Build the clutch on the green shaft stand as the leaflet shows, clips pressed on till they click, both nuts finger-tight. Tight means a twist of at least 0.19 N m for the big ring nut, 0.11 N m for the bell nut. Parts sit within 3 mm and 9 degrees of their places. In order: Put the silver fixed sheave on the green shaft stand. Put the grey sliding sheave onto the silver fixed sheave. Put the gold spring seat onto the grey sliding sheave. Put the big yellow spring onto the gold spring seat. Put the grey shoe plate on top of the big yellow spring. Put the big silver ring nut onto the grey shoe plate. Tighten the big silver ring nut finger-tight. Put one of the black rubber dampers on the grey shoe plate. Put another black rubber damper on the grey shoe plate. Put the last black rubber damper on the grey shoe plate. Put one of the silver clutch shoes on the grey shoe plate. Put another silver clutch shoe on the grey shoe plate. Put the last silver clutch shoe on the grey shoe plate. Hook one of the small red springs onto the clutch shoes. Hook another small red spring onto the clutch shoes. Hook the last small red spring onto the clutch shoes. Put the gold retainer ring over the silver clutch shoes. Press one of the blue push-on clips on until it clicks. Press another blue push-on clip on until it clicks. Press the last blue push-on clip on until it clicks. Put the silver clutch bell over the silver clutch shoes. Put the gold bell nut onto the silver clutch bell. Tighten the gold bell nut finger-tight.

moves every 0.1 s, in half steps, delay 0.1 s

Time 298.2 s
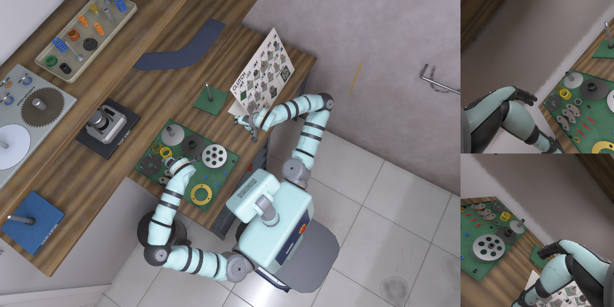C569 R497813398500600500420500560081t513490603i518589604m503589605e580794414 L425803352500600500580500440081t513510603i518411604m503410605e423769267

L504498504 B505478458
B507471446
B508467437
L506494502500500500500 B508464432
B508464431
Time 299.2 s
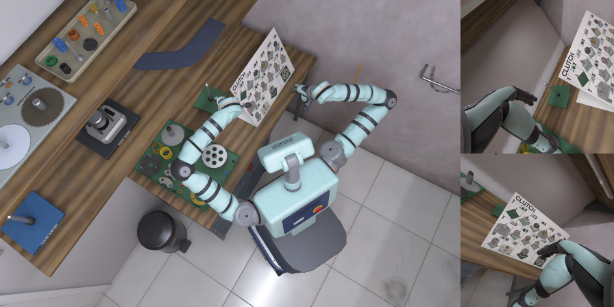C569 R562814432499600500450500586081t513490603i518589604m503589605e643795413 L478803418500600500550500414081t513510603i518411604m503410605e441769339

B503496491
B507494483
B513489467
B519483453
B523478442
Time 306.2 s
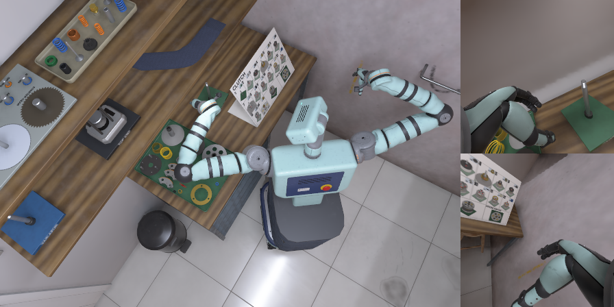C569 R623813448500600500491500600081t513490603i518589604m503589605e690795396 L438836437509593535594504466046t513490605i520431606m505432605e435806341

L413546465510472498500e512524465
L412544468510472498500e510522470
L412544468510470498500e508512477
L412546466509470496500e506508487
L412546468509472496500e503492497
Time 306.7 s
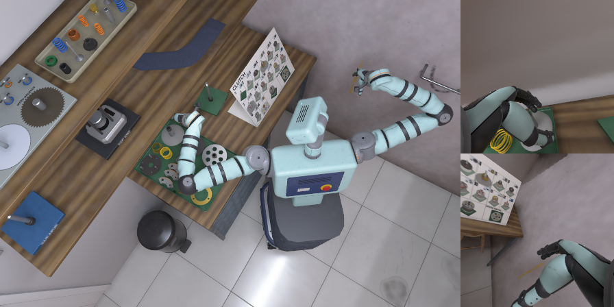C569 R623813448500600500491500600081t513490603i518589604m503589605e690795396 L413849429501590544600503493046t513490605i520431606m505432605e438811333

L415546469508472499500e501474502
L432546475506476500500e496476512
R502498499 L452542482506484500500e495488515
L477524490504492500500
L494506496
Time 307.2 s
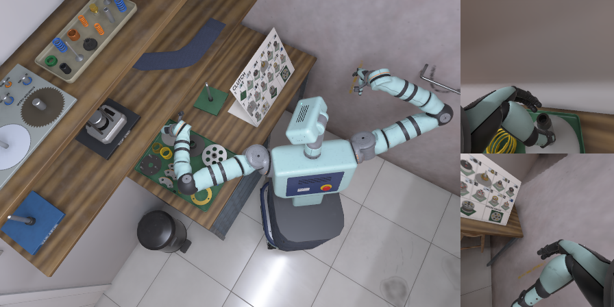C569 R623813448500600500491500600081t513490603i518589604m503589605e690795397 L394862423493587549599500513046t513490605i520431606m505432605e437807334

hold
hold
hold
hold
L502494499
L504492499
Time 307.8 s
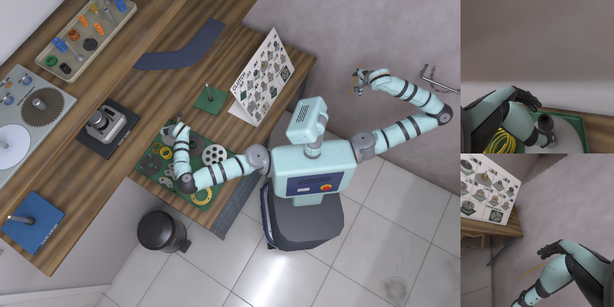C569 R623813448500600500491500600081t513490603i518589604m503589605e690795397 L394862423493586550599500514046t513490605i520431606m505432605e437807334

hold
hold
hold
L501512502
L502528506
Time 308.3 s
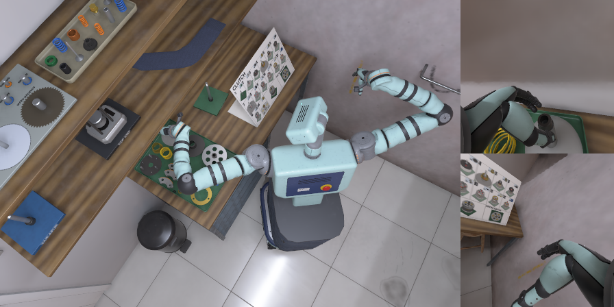C569 R623813448500600500491500600081t513490603i518589604m503589605e690795397 L394863424493586550599500514046t513490605i520431606m505432605e437806334

L503530503499498498500
L502522499
L502510499500500500500
hold
hold
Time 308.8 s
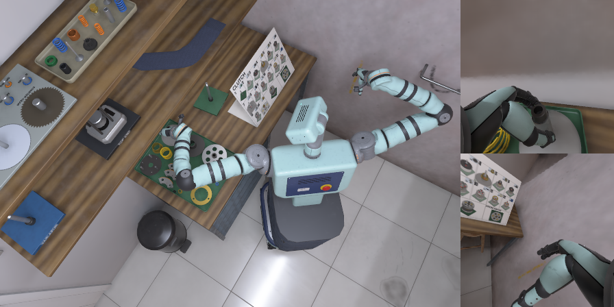C569 R623813448500600500491500600081t513490603i518589604m503589605e690795396 L395869424493587549599500515046t513490605i520431606m505432605e436806337

L501496497t500497500i500503500m500503500
Lt500492500i500508500m500508500
Lt500488500i500512500m500512500
Lt500489500i500511500m500511500
Lt500493499i500504499m500503499
Lt501483495i499508498m499508497
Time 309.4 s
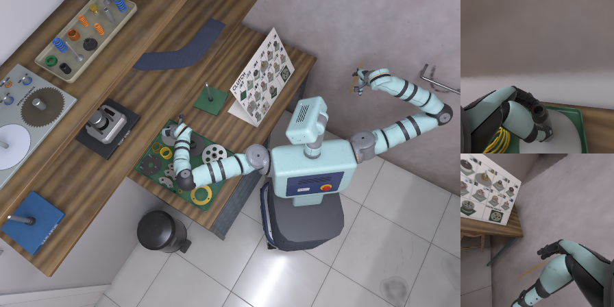C569 R623813448500600500491500600081t513490603i518589604m503589605e690795397 L395869424493587549599500515026t513480605i520442606m506442606e436806337

Lt503472489i499513495m499513494
Lt503470488i498514495m499514494
Lt504469487i498517494m500517493
Lt503476491i498513496m500514495
Lt503477492m500513496
Lt502481494i499510498m499511497
Lt502482495i499509498m499510497
L501496497t502483495m500509497
L500496496t501484496i498508498
Lt501485496m500508497
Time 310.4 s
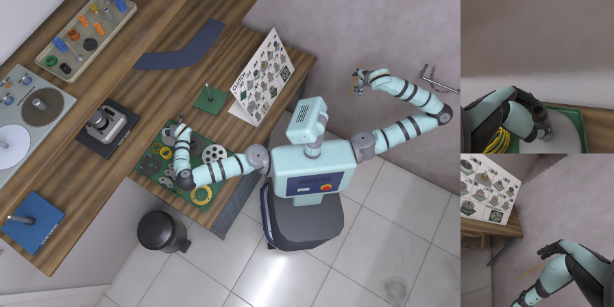C569 R623813448500600500491500600081t513490603i518589604m503589605e690795396 L395869424493587549599500515023t513479604i520443605m505442605e436806337

Lt501486496i499507498
Lm500507498
hold
L502482499500502500500t501484496m500508498
L505462502t501483495i499508498m499508497
L519440516501510502500t502482495m499509497
L536424533501522502500t503481494i498509497m500511496
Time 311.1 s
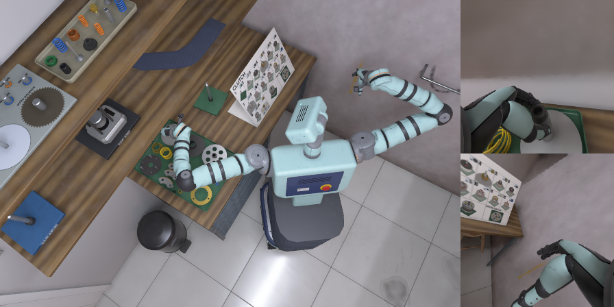C569 R623813448500600500491500600081t513490603i518589604m503589605e690795396 L395866424494587549599499514024t512479604i520443605m505442606e437806336

L549420548500532500500t504479493i498510497
L553420554500536500500t504478493m500512495
L557422557502536499500
L557422557502536499500e491496525
L554422556502536499500e488498535
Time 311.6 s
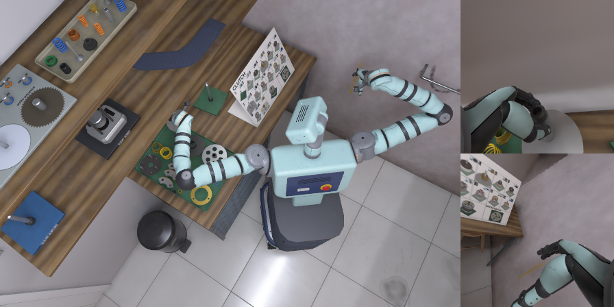C569 R623813448500600500491500600081t513490603i518589604m503589605e690795396 L409845439509587549598500482023t512479604i520444605m505443605e436803339

L555420558502538499500e488490541
L555422558502538499500t504479493m500510496e490486545
L557422557502536499500e490484551
L552426551501532502500
L545436543501528502500
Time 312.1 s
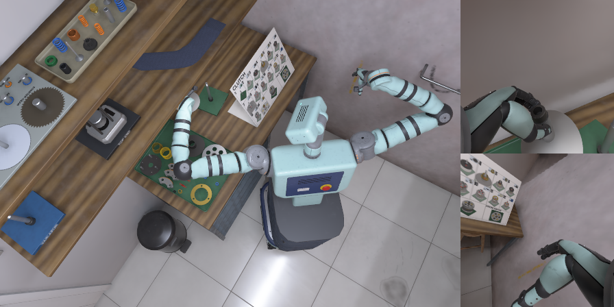C569 R623813448500600500491500600081t513490603i518589604m503589605e690795396 L425825455525587543587499450023t513479604i520444605m505443605e433800351

L530456527502520499500
L513476510t502480493
hold
hold
hold
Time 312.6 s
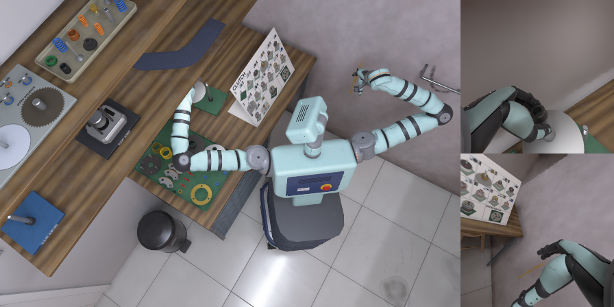C569 R623813448500600500491500600081t513490603i518589604m503589605e690795396 L430819460530587540580499440023t513479604i520444605m505443605e433798355

L503494497
hold
L505494496
L505494496
L503494497
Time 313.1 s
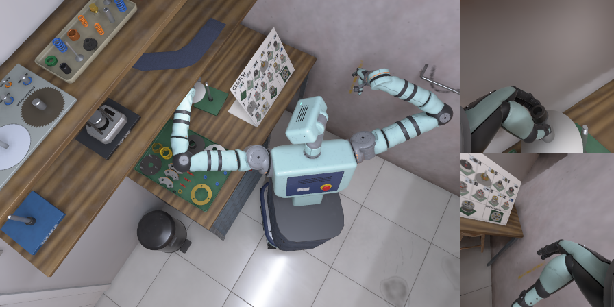C569 R623813448500600500491500600081t513490603i518589604m503589605e690795396 L430819460530587540580499440023t513479604i520444605m505443605e433798355

hold
hold
L521494515499500503500
L542494535
L555494547498500505500t504479493m499511496
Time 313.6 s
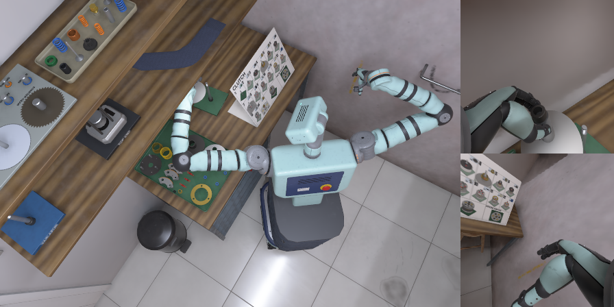C569 R623813448500600500491500600081t513490603i518589604m503589605e690795396 L433819463529587539580500440023t512479604i520444605m505443605e433796359

L559496552498500507500
L556496549498500505500
L546494540499500503500
L528492521501500502500
L510494503
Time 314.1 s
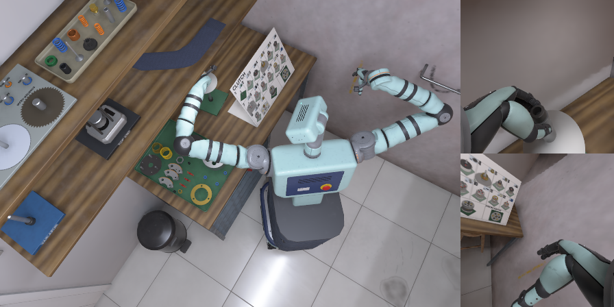C569 R623813448500600500491500600081t513490603i518589604m503589605e690794396 L446820476526589538580502440023t514479604i520444605m504443605e435792373

L502502495
L500514494
L501524497
L501530497t501479493
L501548497
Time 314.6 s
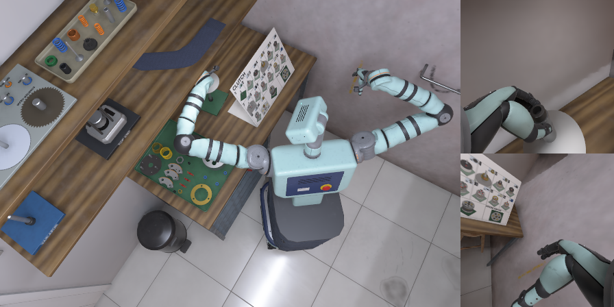C569 R623813448500600500491500600081t513490603i518589604m503589605e690794396 L447824476526589539580503440023t516479604i520443605m504444605e435793372

L497562499t498478493i498511497
L496566500
L495564498t497477492i498512496
L496562495
L498580494t500475491i499512496m500511498
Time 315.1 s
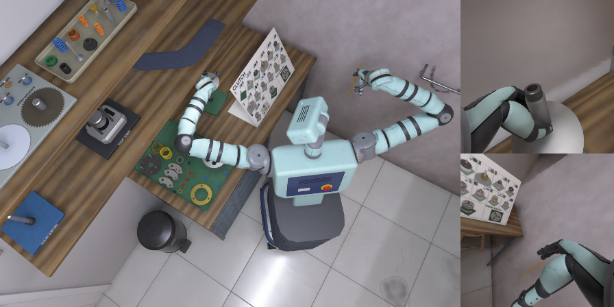C569 R624813448499600500491500600081t513490603i518589604m503589605e690795396 L447834476525588540580504440023t516479604i520443605m505443602e434794372

L493500503499500498500t500471488i498515495m499514498
L488500507499500496500t500473489
L488500507499500496500m497516500
hold
hold
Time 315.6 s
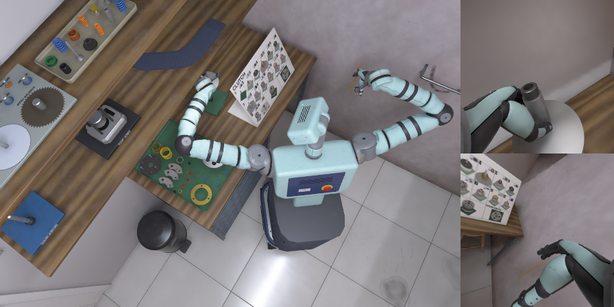C569 R623814448500600500491500600081t513490603i518589604m503589605e690795397 L446834477525588541580506440022t518478604i520442605m506443603e434795372

hold
L502502495t496472488m500513496
L499502498
L499500498t497474490i499515496
L500496496500500500500
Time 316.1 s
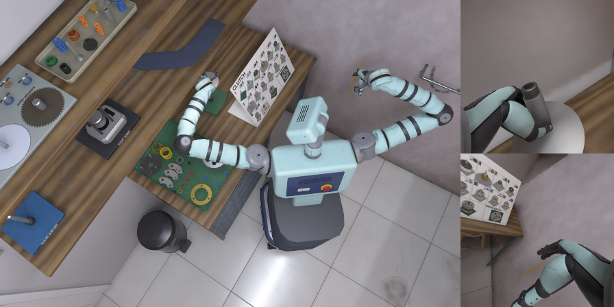C569 R623813448500600500491500600081t513490603i518589604m503589605e690795396 L446834477525588541580505440022t517477604i520442605m505443604e434795372

L500492496503500503500t497476491i498514496m500512496
L500492494507500508500t498477491i498512496
L500494489509500512500t499478492m499511496
L503494490505500509500t500479493i499510497
Lt500480493
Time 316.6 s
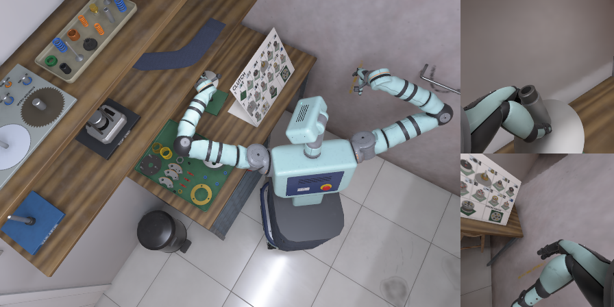C569 R623813448500600500491500600081t513490603i518589604m503589605e690794396 L446834476519587545579513441023t514478604i520443605m505443604e434795370

Lm500511496
L501496497t501480494i498509498
hold
L501494497496500501500
L502494499489500500500
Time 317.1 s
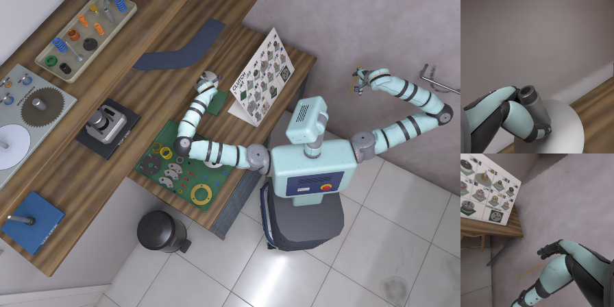C569 R623813448500600500491500600081t513490603i518589604m503589605e690794396 L446834475519587545579513441023t514478604i520443606m505443604e434795370

L503494501487500499500t502481494i499508497m500510496
L503492501487500501500t502481494
L501490497492500501500i499507498
Lt502479493i499508498m500510496
L503496497t503477493i499509498m500511496
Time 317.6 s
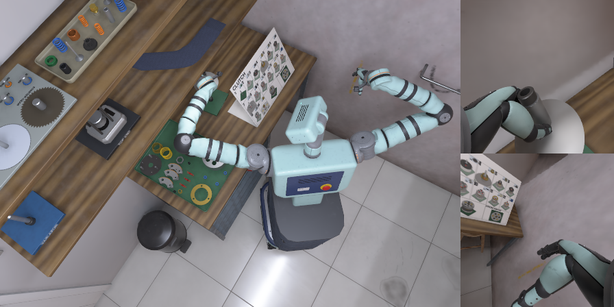C569 R623813448500600500491500600081t513490603i518589604m503589605e690794396 L446834476519591536579507440023t514479604i520444605m505443604e434794373

L503500497t503477492m500512495
L501502497
L501504497t502480493i498509497
L501504497
L503502497t502481494m499511495
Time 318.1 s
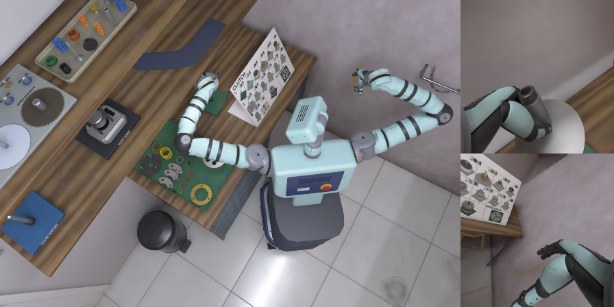C569 R623813448500600500491500600081t513490603i518589604m503589605e690794396 L446836476519591536579508440023t515479604i520443605m506443604e434794374

L503500497t502480494i498508498
L501500497t502478493
L501498497i499509498
Lt501478492m500511495
hold
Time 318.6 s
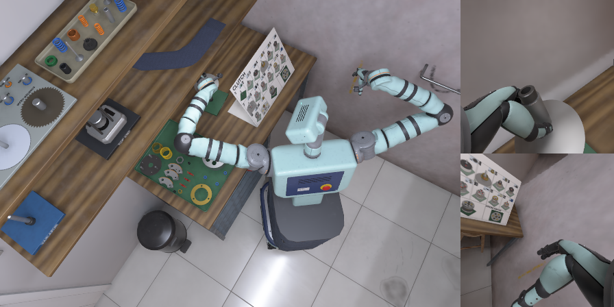C569 R623813448500600500491500600081t513490603i518589604m503589605e690794396 L446837476519591536579508440023t516478604i520443605m504444604e434795374

Lt500479493
hold
Lt500480493
L500492496
Lt500481494
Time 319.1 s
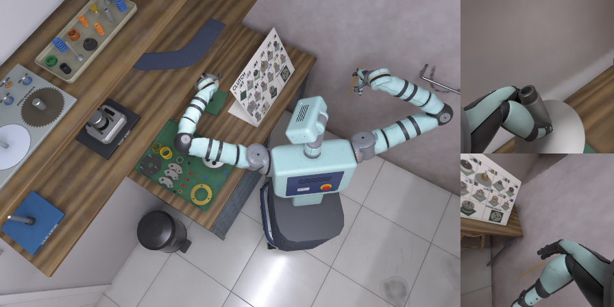C569 R623813448500600500491500600081t513490603i518589604m503589605e690794396 L446837476519591536579508440023t516478604i520443606m504444604e434795374

hold
Li499508498m501510496
hold
hold
L503504497t500481494
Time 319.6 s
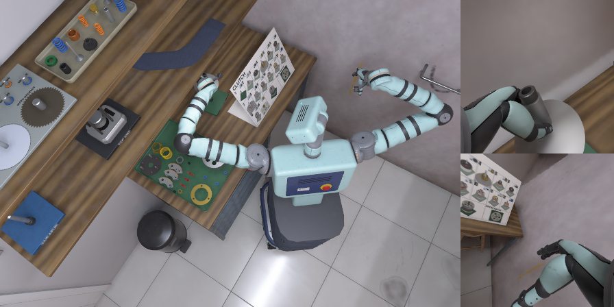C569 R623813448500600500491500600081t513490603i518589604m503589605e690794396 L446837476519591536579508440023t515479604i520443606m506443604e434795374

L502516495502500499500
L502526495
L501532497
L501540497
L500544496t501482495i498507498
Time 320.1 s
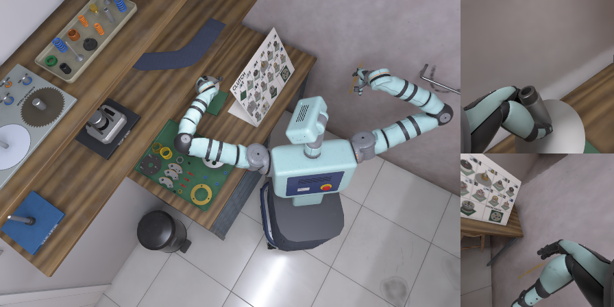C569 R623813448500600500491500600081t513490603i518589604m503589605e690794396 L446845476519591537579508440023t515479604i520443606m506443604e434796375

L500546496
L503546497
L503548497t501480494i499507498
L500546496e502506521
L500544496e502506523
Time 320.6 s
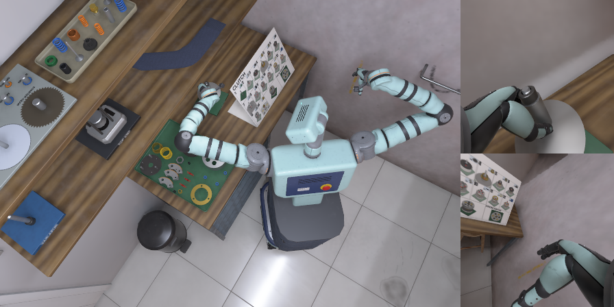C569 R623813448500600500491500600081t513490603i518589604m503589605e690794396 L446861476519591536579507440023t516479605i519443606m506444604e434799378

L503542497e502508523
L503536497t500479493i499508498
L501524497
L500508496
L502496495500500500500
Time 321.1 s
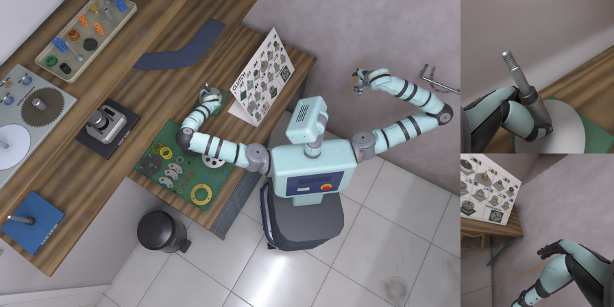C569 R623813448500600500491500600081t513490603i518589604m503589605e690794396 L446872476519591537579507440023t516479605i519443606m506443604e434801382

hold
L501494497
L501496497t500485496i499506499m499509497
Lt500495499i500502500m500503499
Lt500501500i500499500m500499500
Lt500501500i500499500
Lt500502500i500498500m500498500
Lt500502500i500498500m500498500
Lt499506499i500494499m500494500
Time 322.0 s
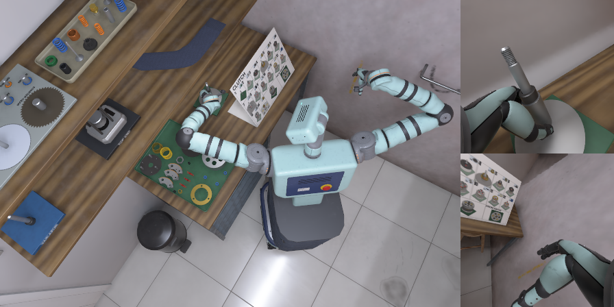C569 R623813448500600500491500600081t513490603i518589604m503589605e690794396 L446871475519591536579507440028t516481605i520440606m506441604e434801382

Lt498506500i500494500m500492501
Lt498505500i500495500m500495501
Lt498502500i500498500m500499501
L502492499
L502468499
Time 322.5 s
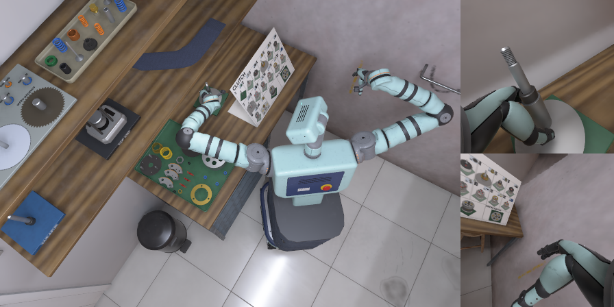C569 R623813448500600500491500600081t513490603i518589604m503589605e690794396 L446871475519591536579507440040t514487604i520434606m506435605e434801382

L499442498
L498424494m500499500
L497418486500504500500t499502500i500498500m500497500
L488436459501514497500t499508500i500492500m500492500
L479462429500522496500
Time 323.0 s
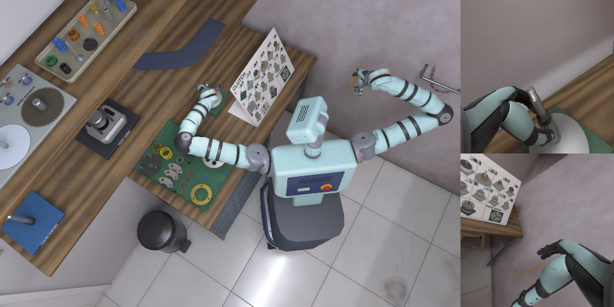C569 R623813448500600500491500600081t513490603i518589604m503589605e690794396 L445854471521591536577507436045t513489604i520432606m506432605e433797371

L469486409500528494500t500506500
L466504402500532494500
L467512399500534494500e516508399
L467514399500534494500e520514408
L467522405500532494500e520522424
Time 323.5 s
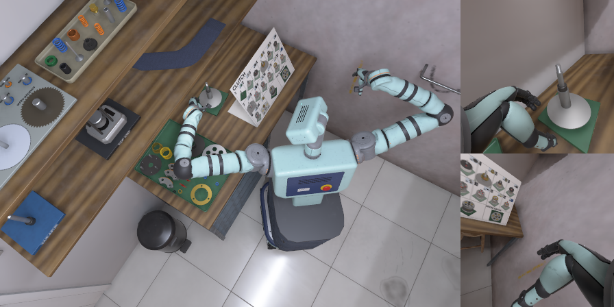C569 R623813448500600500491500600081t513490603i518589604m503589605e690794396 L436855446535589527555504417056t513495604i520426606m506427605e436799342

L469532409498530494500e518534435
L469538409498530494500e518548441
L470540407498530494500e518560448
L471540404498532494500
L473538408498532494500
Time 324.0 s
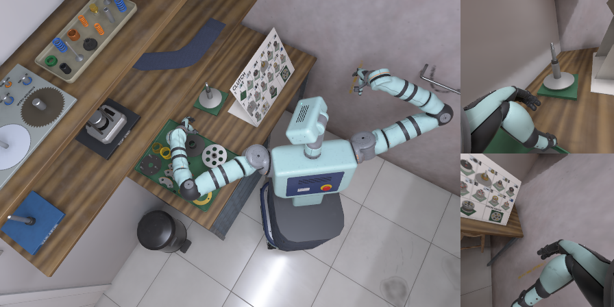C569 R623813448500600500491500600081t513490603i518589604m503589605e690794396 L428865421545588515530501405056t513495604i520426606m506427605e441812326

L475532420498528494500
L479526435497522497500
L489514461497512499500e500500500
L497502486
hold
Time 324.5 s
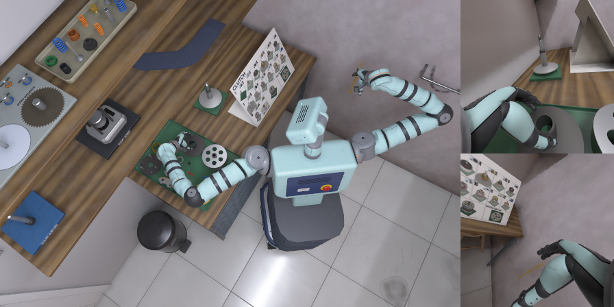C569 R623813448500600500491500600081t513490603i518589604m503589605e690795396 L423871407550587507514500401056t513495604i520426606m506427605e443816323

hold
hold
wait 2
L500500500
hold
hold
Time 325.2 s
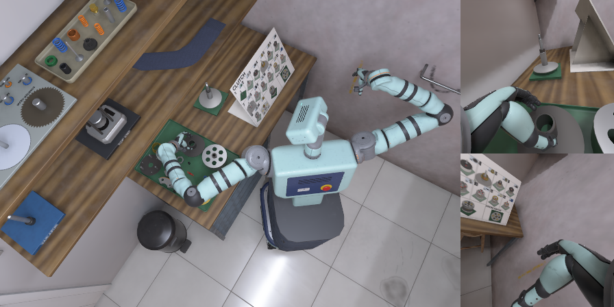C569 R623813448500600500491500600081t513490603i518589604m503589605e690794396 L423871407549587507514499401056t513495604i520426606m506427605e442816323

L501496497
hold
L503502497
L505514496
L505520496
L503520497
L504514499
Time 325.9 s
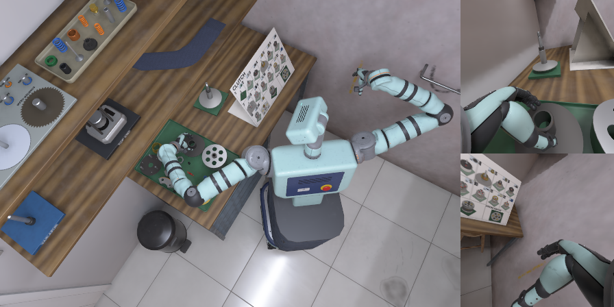C569 R623813448500600500491500600081t513490603i518589604m503589605e690794396 L423874407549587507514499401056t513495604i520426606m506427605e443817323

hold
L502498499
Lt500496500i500502500m500503500
Lt500490500i500507500m500509500
Lt500487500i500511500m500512500
Li500511500m500508500
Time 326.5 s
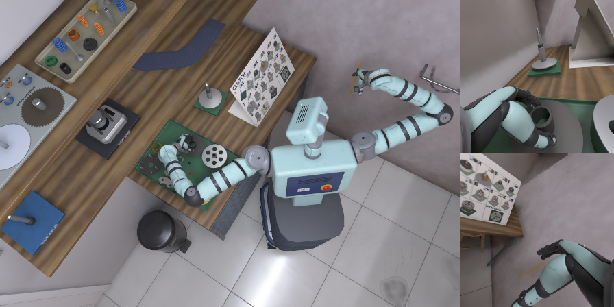C569 R623813448500600500491500600081t513490603i518589604m503589605e690794396 L423876407549587507514499401049t513491604i520429606m506430606e442818323

Lt500497500i500505500m500506500
Lt500501500m500502500
Lt501493499i500503499m499505498
Lt501484497i500507498m499508497
Lt502479495i499509498m499510496
Lm500510497
L501496497t502479495i499509498m500511497
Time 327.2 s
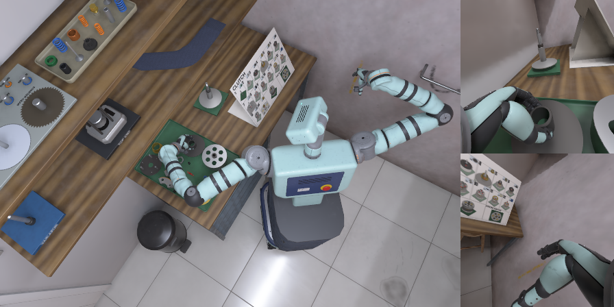C569 R623813448500600500491500600081t513490603i518589604m503589605e690794396 L424876407549587507514500401034t513484604i520438605m505438605e442818323

hold
Lt501480495i499510498
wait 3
L501494497
hold
hold
L503474503
L504450509502498499500
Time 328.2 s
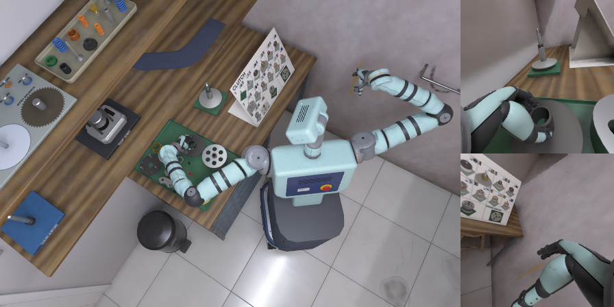C569 R623813448500600500491500600081t513490603i518589604m503589605e690794396 L424875407549587507514499401033t512484604i520439605m505438605e443817323

L511436528502494499500
L516426547500492500500
L521422560500490500500
L524422566500488500500
L522424567502488499500
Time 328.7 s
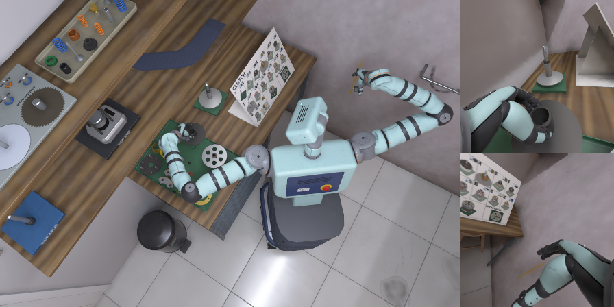C569 R623813448500600500491500600081t513490603i518589604m503589605e690794396 L428856421549587510522499403033t512484604i520439605m505438605e440808327

L522422567502488499500
L524422566502488499500
L524422568500488500500
L524422568500486500500
L523426564503486501500
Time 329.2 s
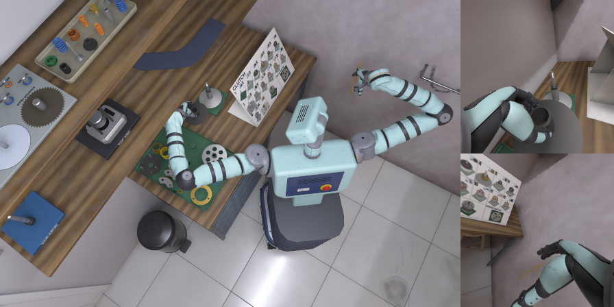C569 R623813448500600500491500600081t513490603i518589604m503589605e690794396 L434837440548587516534499406033t512484604i520439605m505438605e437799339

L521434554503490501500t503479495
L516446541502492499500
L509468522
hold
hold
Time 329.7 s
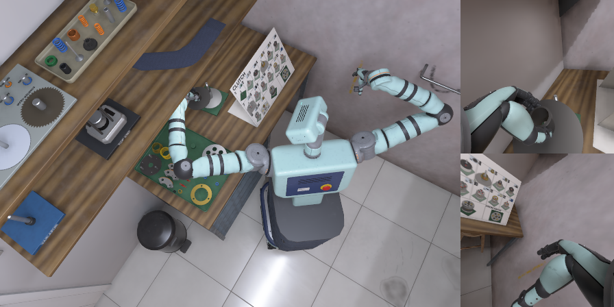C569 R623813448500600500491500600081t513490603i518589604m503589605e690794396 L437827450547586519539499408033t512484604i520439605m505438605e435796346

hold
hold
Lt504480495i499509498
L503494497
hold
L503494497
